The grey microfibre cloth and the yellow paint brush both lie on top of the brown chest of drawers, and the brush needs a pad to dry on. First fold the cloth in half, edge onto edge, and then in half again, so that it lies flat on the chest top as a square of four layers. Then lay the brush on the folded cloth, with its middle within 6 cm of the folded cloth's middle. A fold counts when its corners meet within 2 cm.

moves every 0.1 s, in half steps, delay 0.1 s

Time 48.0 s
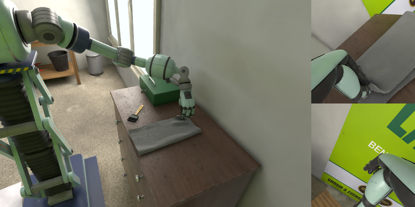C535 R406525322500600500540500408096t515488623i521606624m504606625r487607622e319489318 L538643426500600499480501598000t516470624i521454624m507456624r488453622e458584473

hold
hold
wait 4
L498500499
hold
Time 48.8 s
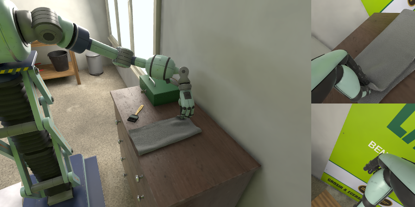C535 R406525322500600500540500408096t515488623i521606624m504606625r487607622e319489318 L538644427500600499480501598000t516470624i521454624m507456624r488453622e458584473

L497498501
hold
hold
Lt502471489i498516492
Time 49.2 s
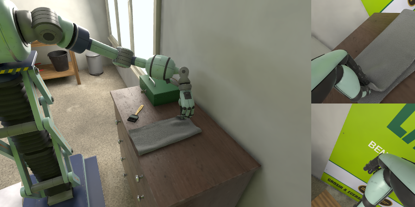C535 R406525322500600500540500408096t515488623i521606624m504606625r487607622e319489318 L538644427500600499480501598000t516470624i521454624m507456624r488453622e458584473

Lt501480493i499506497m497498499r499493501
L497498501t500498499i501486502m498484502r499480502
Lt499512501i500472502m499472502r499472501
Lt499517501i500476500m499477501r500480500
Lt500515501m499488499r501492498
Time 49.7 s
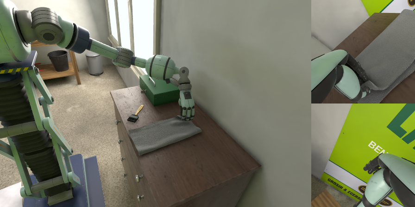C535 R406525322500600500540500408096t515488623i521606624m504606625r487607622e319489318 L538644427500600499480501598023t515473624i521435626m505435626r487430624e458584473

Lt500505500i500493499m499492500r501496498
Li500497500m500495500
hold
hold
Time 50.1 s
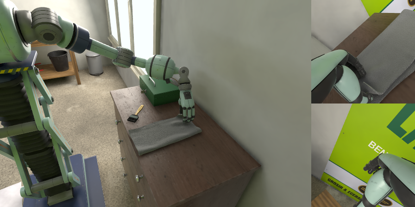C535 R406525322500600500540500408096t515488623i521606624m504606625r487607622e319489318 L538644427500600499480501598043t515482624i521424625m504425625r488424621e458584473

hold
L497496501
hold
L497494501
L497494503
L497490503
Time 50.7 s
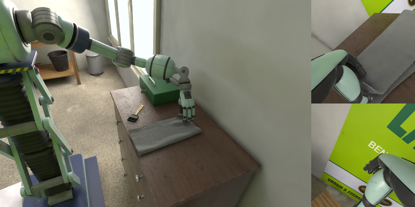C535 R406525322500600500540500408096t515488623i521606624m504606625r487607622e319489318 L538643427500600499480501598043t515482625i521424625m504424625r488423621e458584473

L497488501
L500480500
L503474497500498500500
L507474492500490500500
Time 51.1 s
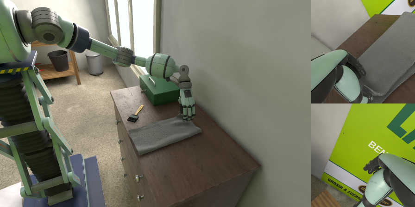C535 R406525322500600500540500408096t515488623i521606624m504606625r487607622e319489318 L538640427500600499480501598043t515482625i521424625m504424625r488423621e458583474

L510478491500478500500
L509486493500460500500
L506492494500446500500
L506496496501438498500e486504514
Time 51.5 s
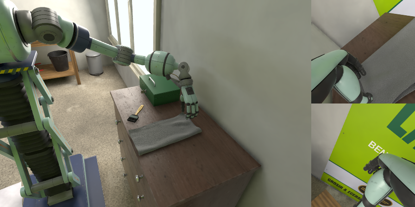C535 R406525322500600501540501408096t515488623i521606624m504606625r487607622e319489318 L540636425500600500464500593043t515482625i521424625m504424625r488423621e457582476

L506496494501436498500
L506498494498436499500
L509498493498434499500
L509500493500434500500
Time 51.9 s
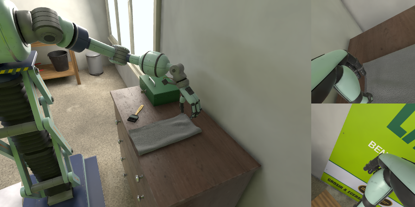C535 R406525322500600500540500408096t515488623i521606624m504606625r487607622e319489318 L542636423500600500426500568043t515482625i521424625m504424625r488423621e452584480

L510498491501434498500
L510498491501434498500
L509498493501434498500
L506500494500434500500
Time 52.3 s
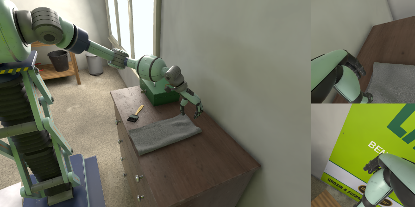C535 R406525322500600500540500408096t515488623i521606624m504606625r487607622e319489318 L545636421500600500403500526043t515482625i521424625m504424625r488423621e451589476

L506500494500436500500
L506500494501436498500
L506502496501442498500
L509510493500458500500
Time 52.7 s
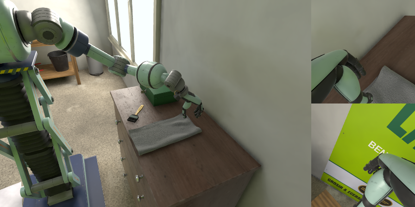C535 R406525322500600500540500408096t515488623i521606624m504606625r487607622e319489318 L546636420500600500402500478043t515482625i521424625m504424625r488423621e453594466

L510518491500476500500
L509520493500488500500
L503520497
hold
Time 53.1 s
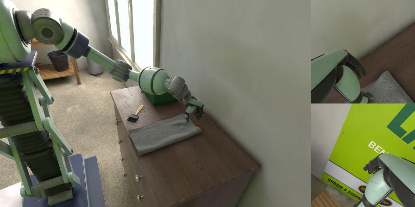C535 R406525322500600500540500408096t515488623i521606624m504606625r487607622e319489318 L549639418500600500410500457043t515482625i521424625m504424625r488423621e456596458

L497504503
hold
hold
L495502502
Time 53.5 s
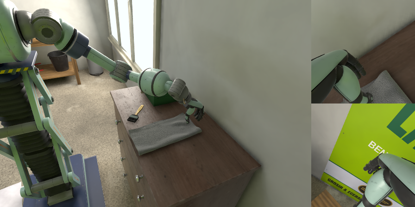C535 R406525322500600500540500408096t515488623i521606624m504606625r487607622e319489318 L549640418500600500410500457043t515482625i521424625m504424625r488423621e456596458

L486510503
L476518506500498500500
L481524506
L492522504
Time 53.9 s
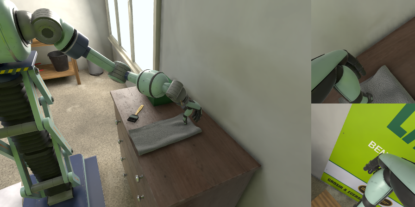C535 R406525322500600501540500408096t515488623i521606624m504606625r487607622e319489318 L546643418500600500410500457043t515482625i521424625m504424625r488423621e455598459

L497518501
L499512502t500497500i500502500m500502500r500502500
Lt500494500i500505500m500505500r500505500
L497500503i500505500
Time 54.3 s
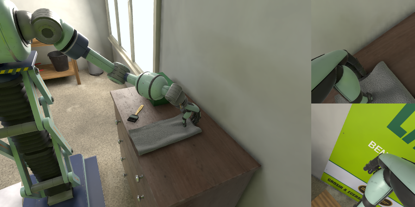C535 R406525322500600501540500408096t515488623i521606624m504606625r487607622e319489318 L546647418500600500410500456041t515482625i521425625m504425625r488424621e453599458

L497500503t500494500i500505500m500505500r500505500
L497506503t500495500i500505500m500505500r500505500
L499508502t500495500i500505500m500505500r500505500
L499508504t500494500i500506500m500505500r500505500
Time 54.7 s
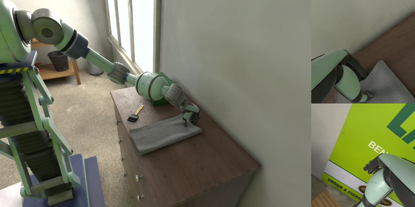C535 R406525322500600500540500408096t515488623i521606624m504606625r487607622e319489318 L546647418500600500410500457029t515476625i521432626m504432625r488431621e453599458

L499510504i500506500m500505500r500505500
Lt501493499i500506500m500505500r500505500
Lt501497499i500506500m500505500r500505500
Li500506500m500505500r500505500
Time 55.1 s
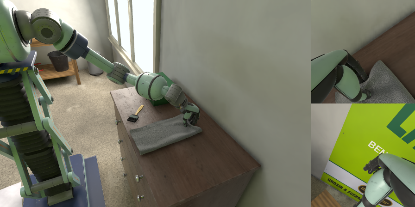C535 R405525322500600500540500408096t515488623i521606624m504606625r487607622e319489318 L546647418500600500410500457020t514474625i521439626m504438625r488437622e453599458

Li500506500m500505500r500505500
Lt501499500i500506500m500505500r500505500
Li500507499m500505500r500505500
Li500507499m500505500r500505500
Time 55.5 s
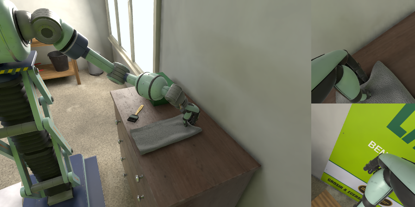C535 R406525322500600501540500408096t515488623i521606624m504606625r487607622e319489318 L546647418500600500410500457014t514474624i521445626m504444625r488443622e453599458

Li500506499m500505500r500505500
L496510505i500505499m500505500r500505500
Lm500506500r500505500
L497510503t501491499i499504499m500502499r500505500
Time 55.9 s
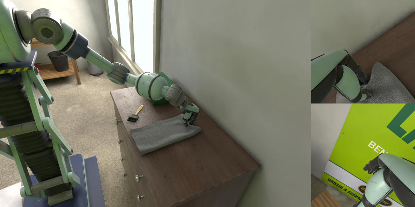C535 R406525322500600500540500408096t515488623i521606624m504606625r487607622e319489318 L546647418500600500410500457009t514474625i521451625m504449626r487449622e453599458

Lt502480495i499510496m500504497
Lt504469490i498516493m501507495
Lt504466487i498517491m501509495
hold
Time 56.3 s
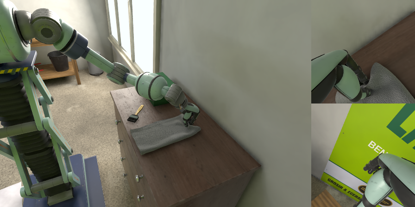C535 R405525322500600500540500408096t515488623i521606624m504606625r487607622e319489318 L546647418500600500410500457004t514471624i521453624m505450625r487453622e453599458

Lm500510495
L498510506
Li498518491
hold
L499500504t504469488
L495498502
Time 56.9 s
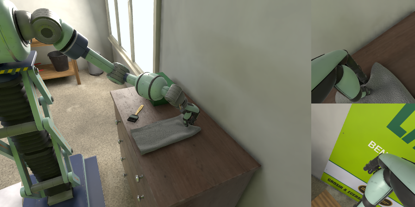C535 R405525322500600501540500408096t515488623i521606624m504606625r487607622e319489318 L546647418500600500410500457003t514470624i521452625m504450625r487453622e453599458

L489496500t504469488
L481484495
L474466491
L467450486t504469488
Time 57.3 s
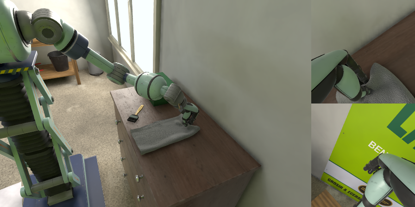C535 R406525322500600500540501408096t515488623i521606624m504606625r487607622e319489318 L544646417500600500410500456003t514469624i521452625m504450626r487453622e452600459

L459442483
L452438481m500511495
L447440477
L437450473t504469487e506500489
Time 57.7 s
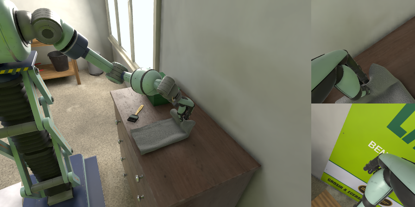C535 R406525322500600500540500408096t515488623i521606624m504606625r487607622e319489318 L536634413500600500410500457002t515468624i522451625m503450626r487453622e451600461

L431464469t504468487m503510495e503504486
L427482467499498502500e497512480
L427498467e492518476
L432514469e490520475
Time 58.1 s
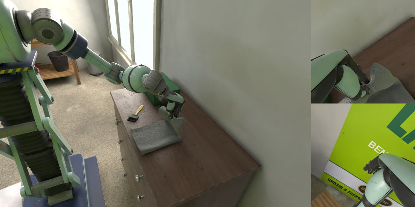C535 R406525322500600500540500408096t515488623i521606624m504606625r487607622e319489318 L522627407500600500410501456001t515468624i522451625m502452626r487453622e448602461

L439522474e489520477
L447530477e489520477
L452534479
L456538482
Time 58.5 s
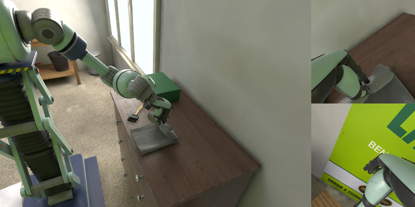C535 R406525322500600501540501408096t515488623i521606624m504606625r487607622e319489318 L509631401500600500410500456001t515468624i522451625m502452626r487453622e443606460

L457538483
L459538483
L464532487
L473524492
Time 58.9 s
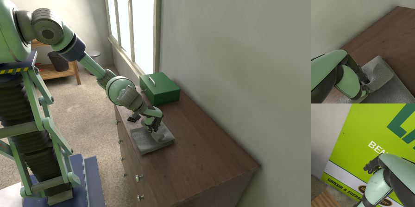C535 R406525322500600500540500408096t515488623i521606624m504606625r487607622e319489318 L501639396500600500410500456001t515468624i522451625m502452626r487453622e438610459

L482516496
L492508499
hold
hold
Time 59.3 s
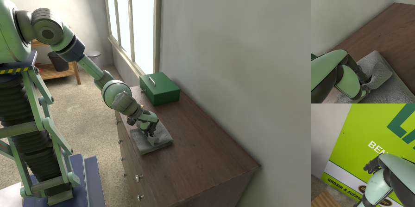C535 R406525322500600500540500408096t515488623i521606624m504606625r487607622e319489318 L497643394500600500410500456001t515468624i522451625m502452626r487453622e435611459

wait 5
Lt503472489i498515493m503507496r500497500
Lt502488496i499499499m501494499r499489501
L499498504t501507500i500481501m501478500r499479501
Lt501515501i501477501m501478500r500478500
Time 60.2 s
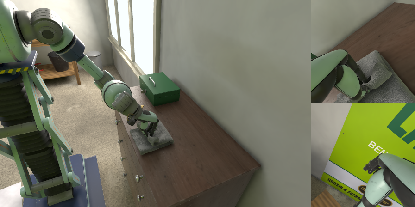C535 R406525322500600500540500408096t515488623i521606624m504606625r487607622e319489318 L497643394500600500410500456004t514467624i520447626m503447626r487447622e435611459

Lt500519500i500479499m501483499
Lt500512500i500487499m501489499r501491499
Lt500503500i500495499m500494500r500494499
Lm500497500
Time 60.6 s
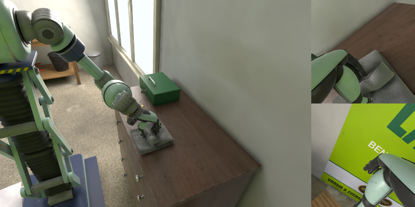C535 R406525322500600500540500408096t515488623i521606624m504606625r487607622e319489318 L497643395500600500410500456043t515484624i521424625m504426625r487427622e435611459

L499500502
Lr500499500
L499498502
hold
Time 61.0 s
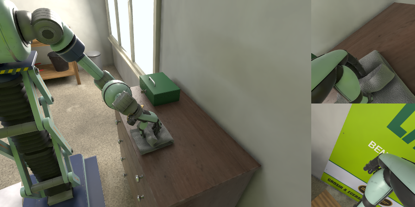C535 R406525322500600500540500408096t515488623i521606624m504606625r487607622e319489318 L497643394500600500410500456043t515482625i521424625m504424625r487424621e435611459

L499494504
L499494504
L499492502
L499492502
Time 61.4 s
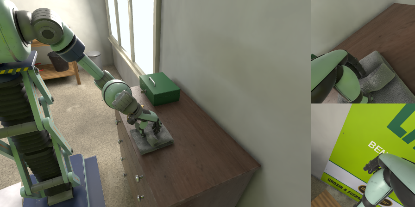C535 R406525322500600500540500408096t515488623i521606624m504606625r487607622e319489318 L497642395500600500410500456043t515482625i521424625m504424625r487424621e435611459

L501490503497500501500
L503492503496500505500
L507490505495500509500
L511488506493500514500
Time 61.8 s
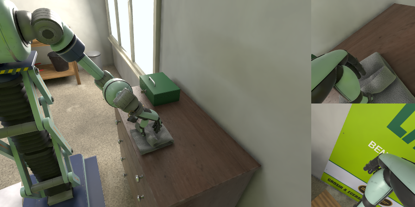C535 R406525322500600500540500408096t515488623i521606624m504606625r487607622e319489318 L497640395497600499410497456043t515482625i521424625m504424625r487424621e436611458

L512486507491500518500e528494476
L513486505491500518500
L511488506493500514500
L507492505494502511500
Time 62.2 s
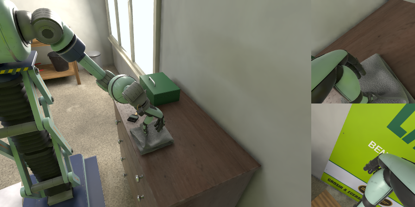C535 R406525322500600500540500408096t515488623i521606624m504606625r487607622e319489318 L500637395485599493411484456043t515482625i521424625m504424625r487424621e439610457

L503494503
hold
hold
hold
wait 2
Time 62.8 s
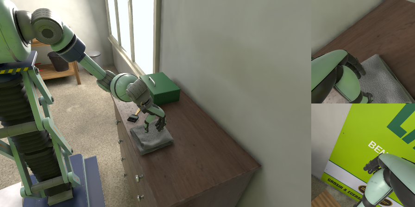C535 R406525322500600500540500408096t515488623i521606624m504606625r487607622e319489318 L500637395482598491412480458043t515482625i521424625m504424625r487424621e440610456

Lt500503500i500497501m500503499r500501500
Lt500511501i498487502m500516490r501510497
Lt500521500i496478500m501530470r502530479
Lt500524499i495477498m502527459r502534459
Lt500520498i496484497m502514463r501522454
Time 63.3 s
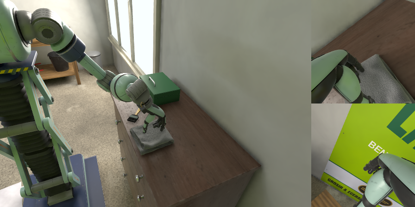C535 R406525322500600500540500408096t515488623i521606624m504606625r487607622e319489318 L500637395482598491412480458054t515497625i518406627m505449604r489446609e440610456

Lm501504482r501507468
Lt500504499m500502493
Lm500500496r500500494
Lt500495502i500501501
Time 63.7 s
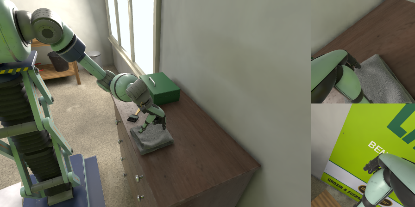C535 R406525322500600500540500408096t515488623i521606624m504606625r487607622e319489318 L500637395482598491412480458070t515512623i515396624m506457577r490460568e440610456

L495498507500502500500t500492501i500505501
L493496514498506499500t500489501i500508501
L487494525499512497500t500489500i500509501
L481492536499516496500t500491497i500510498
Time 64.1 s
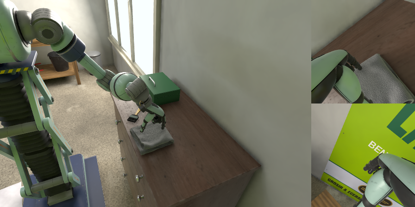C535 R406525322500600501540501408096t515488623i521606624m504606625r487607622e319489318 L500636397482598491410480460057t515502625i515403625m506456574r490460566e439610458

L476488549500522494500t500490492i500510493
L471486556500528494500t500489485i500510488
L468486561500530494500t501490485i501509485
L467486562500530494500t501492490i501509489
